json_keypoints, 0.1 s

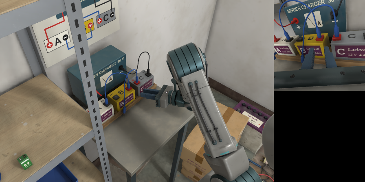R 593 -81 95, 85 50 -18, 48 -86 -15, 23. Base. Camera -16 404 907, 56 -41 -72, -59 -81 -1
{"arm": {"points": [491.7, -141.7, 116.3, 582.8, -62.9, 98.0, 603.4, -99.7, 91.6]}, "base": [0.0, 0.0, 0.000]}

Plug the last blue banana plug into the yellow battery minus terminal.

{"arm": {"points": [476.2, -108.6, 112.3, 573.6, -39.4, 88.5, 589.6, -77.9, 79.8]}, "base": [0.1, 0.0, 0.000]}
